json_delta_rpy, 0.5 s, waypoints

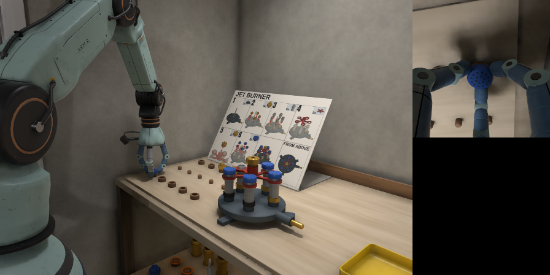R 420 345 32, -1 -1 -100, 63 78 -1, 27, tips 0 -22 147, 18 10 146, -19 11 146. Camera -91 -538 379, 63 74 -23, 76 -65 0

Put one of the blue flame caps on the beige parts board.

{"arm": {"position": {"x": 0.5, "y": -13.7, "z": 21.2}, "rotation": {"roll": -0.1, "pitch": 0.1, "yaw": 0.0}, "grip": 0.31, "thumb": {"thumb_x": 0.0, "thumb_y": -7.6, "thumb_z": 0.3}, "index": {"index_x": 7.7, "index_y": 4.6, "index_z": 0.3}, "middle": {"middle_x": -6.7, "middle_y": 3.6, "middle_z": 0.2}}}
